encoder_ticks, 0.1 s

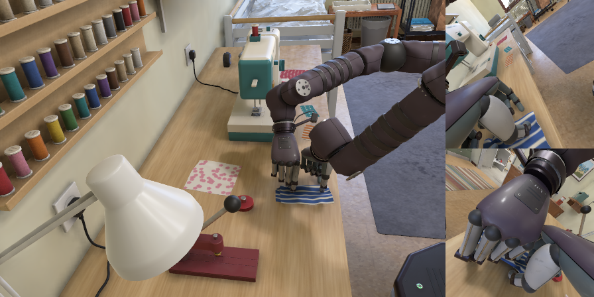R joints 17 82 67 65 -51 64 -62, 685 38 19, -1 8 -100, -14 99 8, 11, tips 15 22 139, 15 61 141, 6 35 80, -9 32 70, -22 32 63. L joints -3 48 -5 101 -141 -32 64, 601 22 16, 0 0 -100, -14 99 0, 10, tips 15 -23 139, 15 -61 140, 7 -35 80, -9 -32 70, -22 -31 62. Torso joints 462. Camera 677 841 674, 20 -81 -55, -98 -18 -8
2245,2976,2812,2789,1469,2776,1348,11,15,22,139,15,61,141,6,35,80,-9,32,70,-22,32,63,2013,2592,1996,3196,448,1681,2773,10,15,-23,139,15,-61,140,7,-35,80,-9,-32,70,-22,-31,62,462

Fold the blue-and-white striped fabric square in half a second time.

2249,2978,2811,2793,1470,2771,1346,11,15,22,139,15,61,141,6,35,79,-9,32,69,-22,32,63,2015,2594,1999,3196,449,1684,2769,10,15,-23,139,15,-61,140,7,-35,80,-9,-32,70,-22,-31,63,462
